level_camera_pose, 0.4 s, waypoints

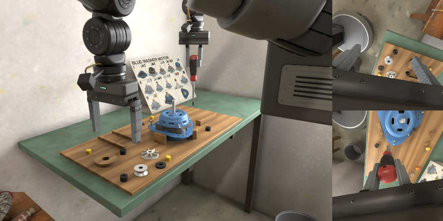R 106 137 972, 1 100 0, -97 1 24, 31. L -118 225 523, 0 100 0, -84 0 54, 110. Base. Camera 430, 0 32 95, 100 1 0
R527534493501600500403501524031 L471556381500600500416500554110 B500500500

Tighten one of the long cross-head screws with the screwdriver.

R523536484500600500412500453000
